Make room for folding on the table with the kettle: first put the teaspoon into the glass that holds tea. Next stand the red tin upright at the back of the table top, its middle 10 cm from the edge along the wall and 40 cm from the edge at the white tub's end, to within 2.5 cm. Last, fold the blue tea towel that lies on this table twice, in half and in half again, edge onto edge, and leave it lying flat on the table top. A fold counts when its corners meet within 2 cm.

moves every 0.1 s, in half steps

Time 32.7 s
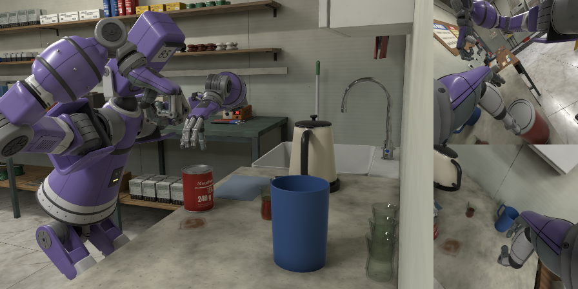C511 R471533466500600500599500483011t517528606i517566608m506543574r490540566e392528443 L482557530490597478540524588096t515512623i521394624m504394625r487393622e515531631

L500500500
hold
Lt500503499i500496498m500499499
Lt499510495i500488494m500492496r500496498
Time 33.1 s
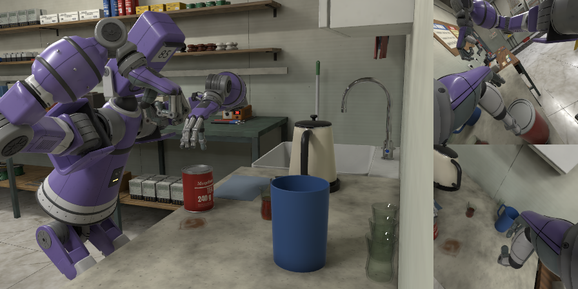C511 R471533466500600501599500483011t517528606i517566608m506543574r490540566e392528443 L482557530490597478540524588096t515513623i521394624m504394625r487393622e515532631

Lt499517490i500481487m500484490r500492495
Lt501519486i500479485m500483488r500483489
Lt502514488i500487489m500485488r500482486
Lt501508493i500493493m500490492r500487490
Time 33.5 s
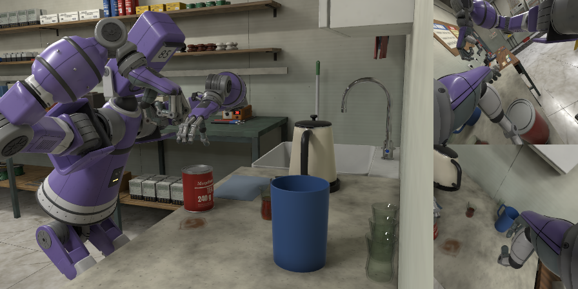C511 R471533466500600501599500483011t517528606i517566608m506543574r490540566e392528443 L482557530490597478540524588096t516535608i521372609m504373611r487374609e515532632

Lt498503497m500495496r500492494
Lt499501499
L500502500t500498501i500503502m500503502r500503502
L500516500t501492507i500509508m500508507r500510507
